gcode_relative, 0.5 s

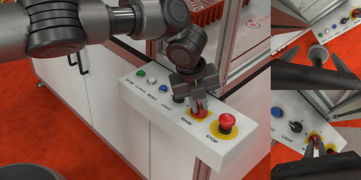R 722 -11 23, 23 13 -96, 96 15 25, 15. L 524 179 185, 0 0 -100, 0 -100 0, 110. Camera 616 -609 573, -8 77 -64, 100 7 -3

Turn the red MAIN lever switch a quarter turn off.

T1 G91 G1 X0.2 Y0.0 Z0.9 A-4.8 B-1.5 C18.2 S7.2
T2 G91 G1 X0.0 Y-0.1 Z0.0
